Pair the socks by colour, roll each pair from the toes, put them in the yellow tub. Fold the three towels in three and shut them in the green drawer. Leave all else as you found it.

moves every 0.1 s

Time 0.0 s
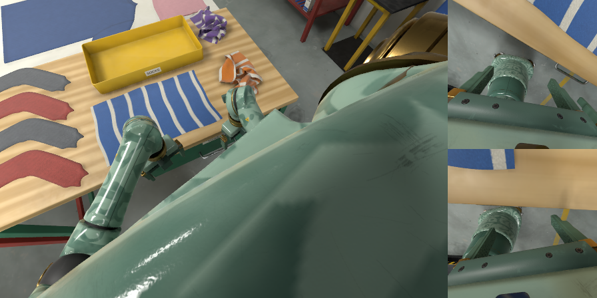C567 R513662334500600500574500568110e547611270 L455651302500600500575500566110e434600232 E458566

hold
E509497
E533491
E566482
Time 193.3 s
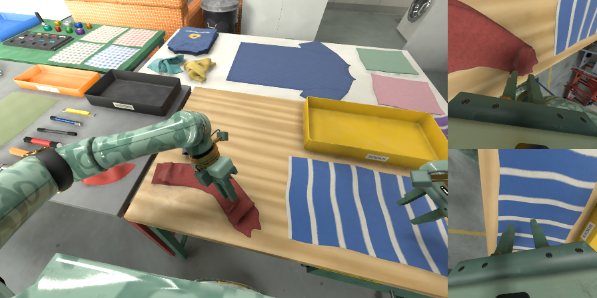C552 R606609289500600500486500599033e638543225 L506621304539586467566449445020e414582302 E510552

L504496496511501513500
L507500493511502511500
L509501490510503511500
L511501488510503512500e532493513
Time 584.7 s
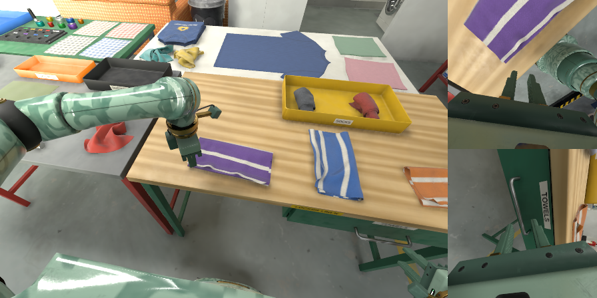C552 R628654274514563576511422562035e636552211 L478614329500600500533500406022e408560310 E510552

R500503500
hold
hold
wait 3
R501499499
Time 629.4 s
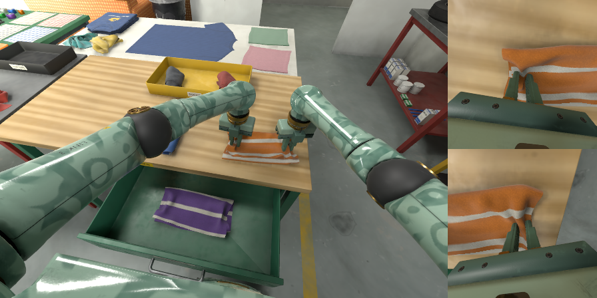C552 R559638358500600500600500505014e576574289 L512638364499600500596501471014e465565312 E510552

hold
R500502500500500500500
hold
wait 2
R500502500500500500487 L501503499500500499493
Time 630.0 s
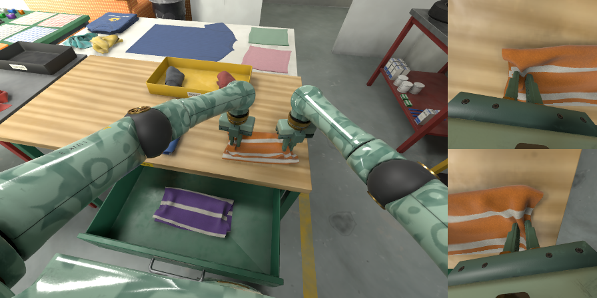C552 R559638358500600500600500505013e576574289 L512638364500600500596501471014e465565312 E510552

R498502500 L503503499500500499493
R496502500 L504503498
hold
hold
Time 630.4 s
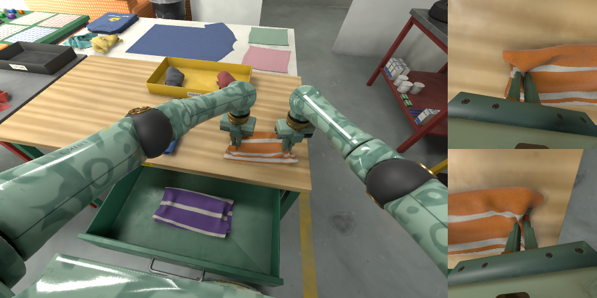C552 R558638358500600500600499505009e576574289 L513638364500600501596500471008e465565312 E510552

L501503499
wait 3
R499499499 L501499499
R499495499 L500495498
R500490499 L500491498
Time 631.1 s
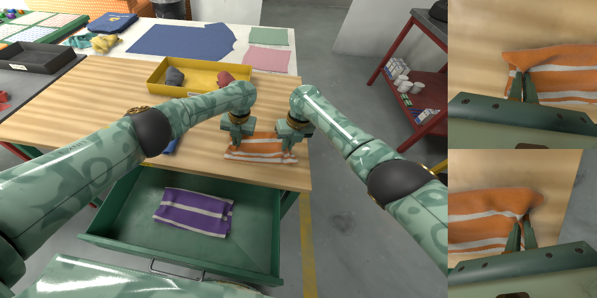C552 R558637358500600500600500505008e576574288 L513637363500600500596500470005e464565312 E510552

R499486498 L499487498500500500495
R500485498 L500485498
R500485498 L500485498
R500486498 L500486498
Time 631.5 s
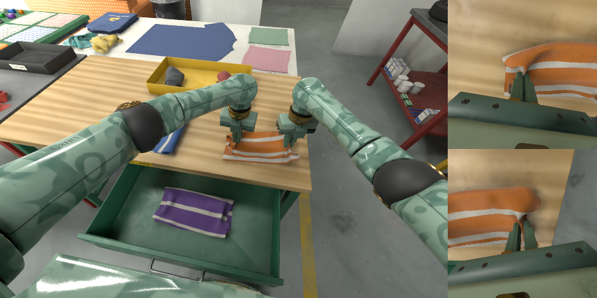C552 R557631357500600500600500505008e579574288 L513631363500600501595500470002e460564314 E510552

R499487498 L499487498
R500490498 L499489499e497492503
R500493499 L500492499e499493502
R500496499 Le500498501
